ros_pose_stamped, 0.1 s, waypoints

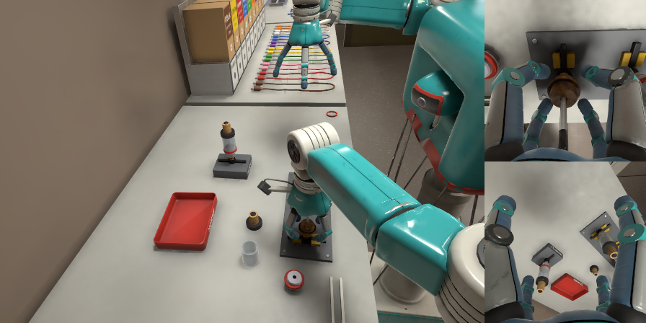R 416 -48 256, 0 0 -100, 0 100 0, 126, tips 0 -73 123, 72 0 123, 0 72 123, -72 0 123. L 403 285 53, 0 0 -100, 67 -74 0, 49, tips 0 31 123, 31 0 123, 0 -31 123, -32 0 123. Base. Camera 425 689 564, 19 -76 -63, -98 -16 -10
right_pose: {position: {x: 0.4164, y: -0.0485, z: 0.2560}, orientation: {x: 0.000, y: -1.000, z: 0.000, w: 0.001}}
right_gripper: {position: 0.1261}
right_thumb: {thumb_x: 0.0000, thumb_y: -0.0726, thumb_z: 0.1232}
right_index: {index_x: 0.0724, index_y: 0.0000, index_z: 0.1233}
right_middle: {middle_x: 0.0000, middle_y: 0.0724, middle_z: 0.1233}
right_ring: {ring_x: -0.0724, ring_y: 0.0000, ring_z: 0.1233}
left_pose: {position: {x: 0.4027, y: 0.2846, z: 0.0530}, orientation: {x: -0.934, y: -0.357, z: 0.000, w: 0.001}}
left_gripper: {position: 0.0493}
left_thumb: {thumb_x: 0.0000, thumb_y: 0.0314, thumb_z: 0.1233}
left_index: {index_x: 0.0315, index_y: 0.0000, index_z: 0.1232}
left_middle: {middle_x: 0.0000, middle_y: -0.0313, middle_z: 0.1231}
left_ring: {ring_x: -0.0316, ring_y: 0.0000, ring_z: 0.1230}
base: {forward: 0.0000, left: 0.0000, turn_left: 0.000}

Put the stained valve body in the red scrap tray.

right_pose: {position: {x: 0.4169, y: -0.0484, z: 0.2568}, orientation: {x: 0.000, y: -1.000, z: 0.000, w: 0.001}}
left_pose: {position: {x: 0.4024, y: 0.2846, z: 0.0532}, orientation: {x: -0.934, y: -0.357, z: 0.000, w: 0.000}}
left_gripper: {position: 0.0239}
left_thumb: {thumb_x: 0.0000, thumb_y: 0.0181, thumb_z: 0.1233}
left_index: {index_x: 0.0185, index_y: 0.0000, index_z: 0.1233}
left_middle: {middle_x: 0.0000, middle_y: -0.0183, middle_z: 0.1231}
left_ring: {ring_x: -0.0196, ring_y: 0.0000, ring_z: 0.1230}
base: {forward: 0.0003, left: 0.0000, turn_left: 0.000}
